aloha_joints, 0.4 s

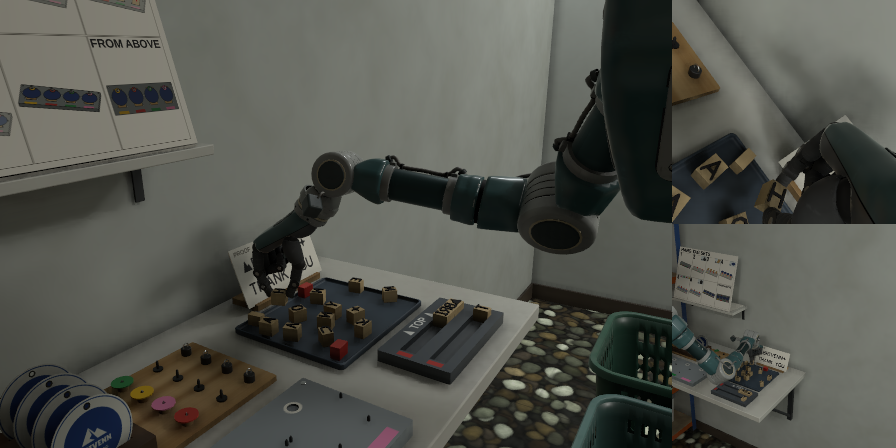R joints 21 34 -13 84 44 -61 -12, 594 -279 51, 0 0 -100, 95 30 0, 10, tips 15 28 124, 16 63 125, 7 44 64, -10 41 57, -21 41 52. Torso joints 779. Base. Camera 87 390 412, 49 -83 -29, -87 -50 -3
[0.362, 0.596, -0.233, 1.460, 0.762, -1.069, -0.204, 0.10, 0.015, 0.028, 0.124, 0.016, 0.063, 0.125, 0.007, 0.044, 0.064, -0.010, 0.041, 0.057, -0.021, 0.041, 0.052, 0.779, 0.000, 0.000, 0.000]

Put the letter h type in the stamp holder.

[0.249, 0.653, -0.171, 1.607, 0.751, -1.096, -0.110, 0.00, 0.016, 0.038, 0.122, 0.017, 0.053, 0.123, 0.007, 0.045, 0.062, -0.011, 0.043, 0.056, -0.021, 0.041, 0.051, 0.779, 0.000, 0.000, 0.000]
